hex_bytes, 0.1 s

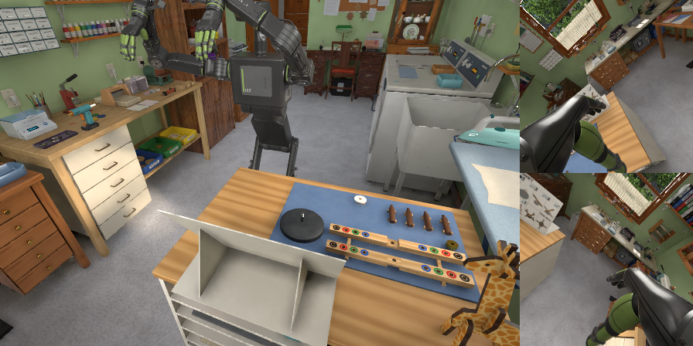R -492 178 1162, 1 100 0, -36 0 -93, 96, tips 15 -12 123, 21 106 124, 4 106 125, -13 107 122, -28 104 102. L -194 161 1032, 1 100 0, 36 0 93, 96, tips 15 12 123, 21 -106 124, 4 -106 125, -13 -107 122, -28 -104 102. Base. Camera 1503, -2 56 83, 100 3 0

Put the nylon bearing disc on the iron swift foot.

8177F87F78008008000008008008008008008008008008008008008008008008007E98077FB8008008000008008008008008008008008008008008008008008008008208F57D1
